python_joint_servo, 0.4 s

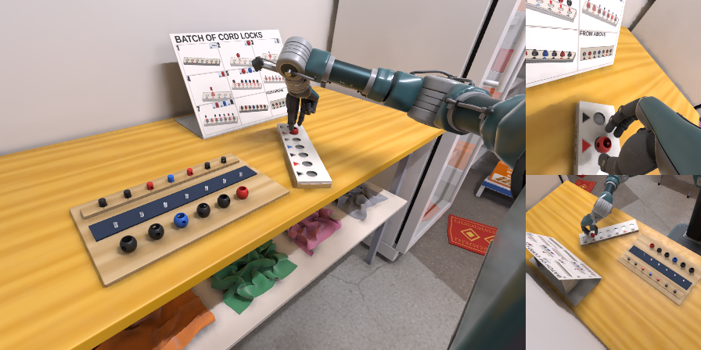R joints 74 53 -65 84 -139 104 -89, 613 -389 54, 0 0 -100, 33 -94 0, 30, tips 15 23 124, 24 68 125, 6 69 125, -10 42 59, -22 41 54. Torso joints 530. Base. Camera 138 249 367, 57 -62 -53, -71 -70 4
arm.servo_j([1.286, 0.919, -1.135, 1.469, -2.427, 1.809, -1.556])
arm.gripper.move(0.030)
arm.move_thumb(0.015, 0.023, 0.124)
arm.move_index(0.024, 0.068, 0.125)
arm.move_middle(0.006, 0.069, 0.125)
arm.move_ring(-0.010, 0.042, 0.059)
arm.move_little(-0.022, 0.041, 0.054)
torso.move(0.530)
base.move(0.000, 0.000, 0.000)

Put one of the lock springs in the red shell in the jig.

arm.servo_j([1.315, 0.933, -1.129, 1.647, -2.376, 1.822, -1.636])
arm.gripper.move(0.029)
arm.move_thumb(0.015, 0.024, 0.124)
arm.move_ring(-0.010, 0.042, 0.063)
arm.move_little(-0.022, 0.040, 0.058)
